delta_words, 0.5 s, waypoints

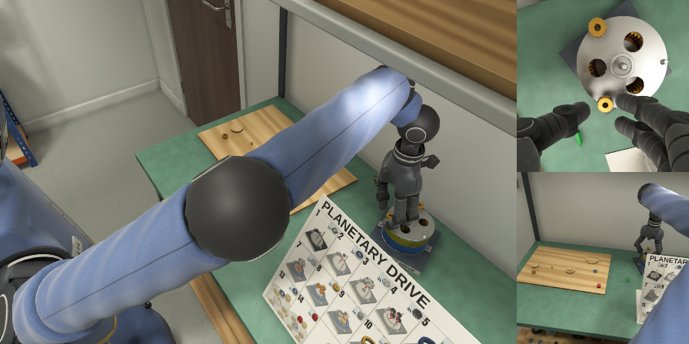R 297 728 586, 1 100 0, 24 0 -97, 28, tips 0 -26 177, 15 24 178, -15 25 178. Base. Camera 844, -1 71 71, 100 2 0

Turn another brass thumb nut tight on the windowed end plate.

R right 1 near 6 ccw 43 close 1i500500500m500500500 B500500500
